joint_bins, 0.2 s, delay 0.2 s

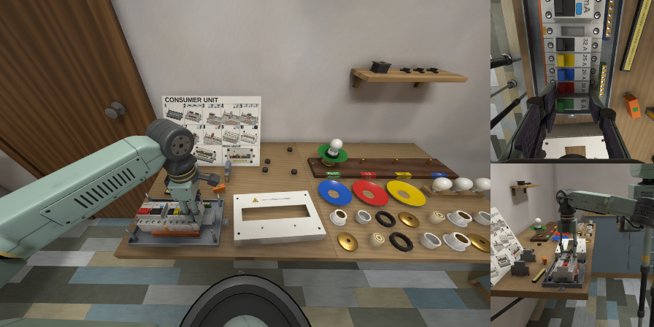R joints -97 104 71 133 67 94 52, 515 149 87, 0 0 -100, 100 -1 0, 44. Torso joints 579. Base. Head 0 42. Camera 240 0 515, 74 0 -67, 0 -100 0

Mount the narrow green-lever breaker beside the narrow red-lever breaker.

128 127 130 129 130 127 127 74 128 128 128 128 128 128
